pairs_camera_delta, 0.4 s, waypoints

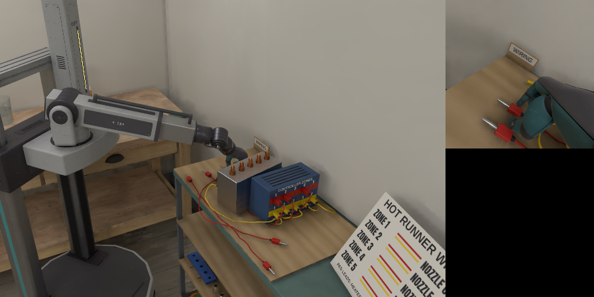R 54 81 1949, -10 79 61, 86 -24 45, 10, tips 15 27 122, 15 68 123, 6 36 87, -9 31 78, -18 32 70. Base. Camera 1884, 1 -88 -48

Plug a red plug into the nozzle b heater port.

position x=+0 y=+0 z=+0 grip=-5 thumb thumb_x=+0 thumb_y=+4 thumb_z=+0 index index_x=+0 index_y=-3 index_z=+0 middle middle_x=+0 middle_y=-1 middle_z=-1 ring ring_x=+0 ring_y=-1 ring_z=-1 little little_x=+1 little_y=+0 little_z=+0 | base forward=+0 left=+0 turn_left=+0.0
